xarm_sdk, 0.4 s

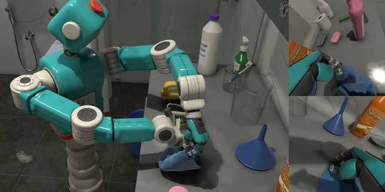R 425 179 8, -17 42 -89, 93 37 0, 0, tips 11 25 80, 11 37 80, 4 28 46, -6 26 40, -14 26 36. L 475 75 125, -19 -27 -94, -98 0 20, 0, tips 8 -26 81, 11 -36 82, 4 -30 42, -6 -28 37, -14 -28 34. Camera 789 -336 654, -62 53 -58, 65 76 1
right.set_servo_cartesian([425.0, 179.3, 7.7, 179.8, -26.9, 111.9])
right.set_gripper_position(0)
right.move_thumb(11.2, 25.0, 80.0)
right.move_index(11.0, 37.5, 80.4)
right.move_middle(4.3, 28.4, 45.9)
right.move_ring(-6.4, 26.4, 40.4)
right.move_little(-14.2, 26.2, 36.1)
left.set_servo_cartesian([475.4, 75.2, 125.1, 168.2, -15.7, -87.1])
left.set_gripper_position(0)
left.move_thumb(7.6, -26.0, 81.4)
left.move_index(11.1, -35.8, 81.8)
left.move_middle(4.2, -29.5, 41.8)
left.move_ring(-6.2, -28.0, 37.0)
left.move_little(-14.1, -27.8, 33.9)

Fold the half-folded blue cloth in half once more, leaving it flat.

right.set_servo_cartesian([427.7, 182.4, 6.9, 179.7, -27.1, 107.1])
right.set_gripper_position(194)
right.move_thumb(9.3, 13.8, 82.8)
right.move_index(9.8, 47.7, 83.2)
right.move_middle(4.3, 29.0, 47.5)
right.move_ring(-6.4, 25.9, 42.0)
right.move_little(-14.1, 25.3, 37.5)
left.set_servo_cartesian([475.3, 75.2, 125.0, 168.2, -15.7, -87.1])
left.move_thumb(11.5, -38.9, 76.3)
left.move_index(12.5, -25.6, 77.4)
left.move_middle(4.1, -29.6, 41.8)
left.move_ring(-6.3, -27.6, 37.3)
left.move_little(-13.9, -27.8, 34.0)
